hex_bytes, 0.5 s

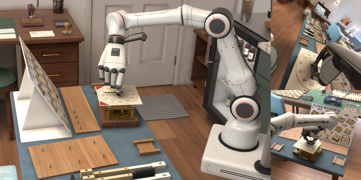R -19 796 1561, 0 100 -6, -5 -6 -100, 1, tips 25 50 154, 26 80 156, 9 64 89, -14 61 79, -31 59 72. Base. Camera 913, 3 45 89, 100 -7 0

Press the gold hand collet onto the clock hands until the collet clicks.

7F98027D4800800800FFF8037DF8087FB8368198007FF81C8047EE8167FF7F4814800800800
